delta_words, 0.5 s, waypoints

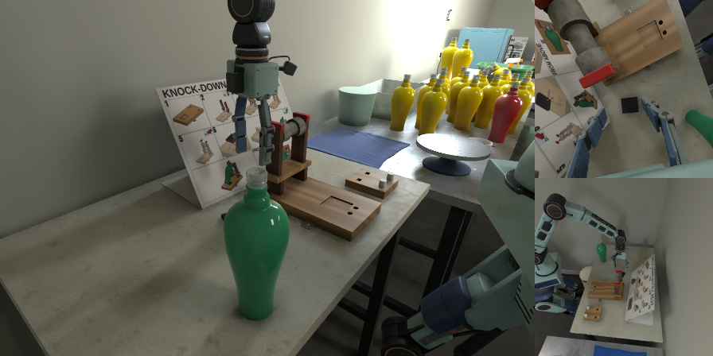R -27 259 654, 1 100 0, 62 0 -79, 76. Base. Camera 420, 1 45 89, 100 -2 0

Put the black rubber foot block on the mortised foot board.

R left 34 down 93 near 40 cw 8 tipleft 1 B500500500
